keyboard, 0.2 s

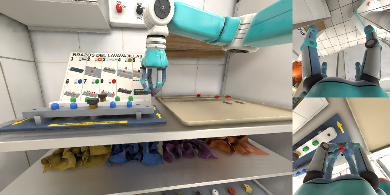R 24 43 339, -3 98 18, 35 18 -92, 11, tips 0 -12 123, 12 0 123, 0 13 122, -13 0 123. L -404 7 -105, 0 100 -1, 83 0 56, 126, tips 0 73 123, 73 0 123, 0 -73 123, -73 0 123. Base. Head -34 12. Camera 133, 0 20 98, 100 0 0

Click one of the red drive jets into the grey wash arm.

R> a11 s20 k4 q14 l3 x11
